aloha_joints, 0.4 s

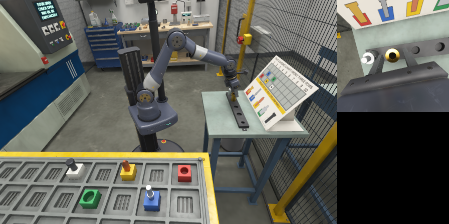R joints -68 39 74 0 47 1, 276 539 77, 12 31 -94, 92 -38 -1, 55. Torso joints 472. Base. Camera 945 -230 678, -73 31 -61, 44 89 -8
[-1.187, 0.685, 1.289, 0.006, 0.827, 0.010, 0.50, 0.472, 0.000, 0.000, 0.000]

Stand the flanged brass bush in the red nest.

[-1.188, 0.707, 1.308, 0.007, 0.786, 0.010, 0.50, 0.472, 0.000, 0.000, 0.000]
